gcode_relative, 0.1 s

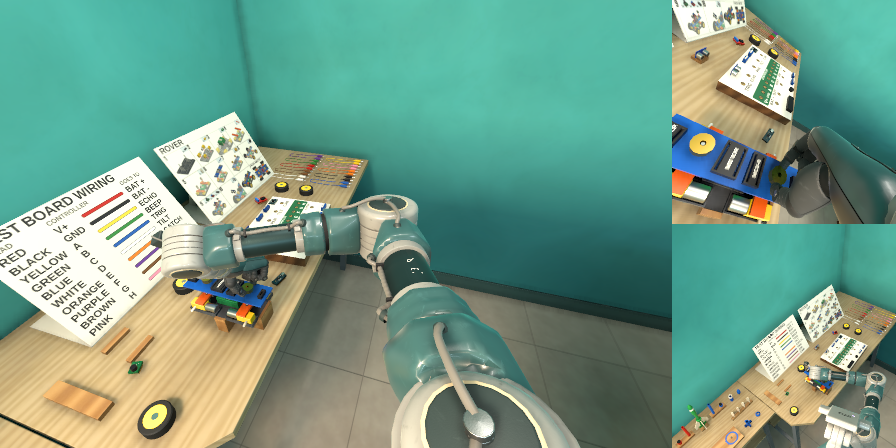R 526 -311 878, 0 -1 -100, 17 -99 0, 10, tips 15 30 124, 15 65 125, 7 45 62, -10 43 56, -22 42 51. Base. Head -53 37. Camera 105 -75 1382, 48 -64 -60, -80 -60 0

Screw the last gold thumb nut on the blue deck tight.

G91 G1 X0.0 Y0.0 Z0.0 A0.1 B0.0 C1.0 S0.0
M100 (thumb) -1.0 -6.5 2.0
M100 (index) -1.0 7.1 2.0
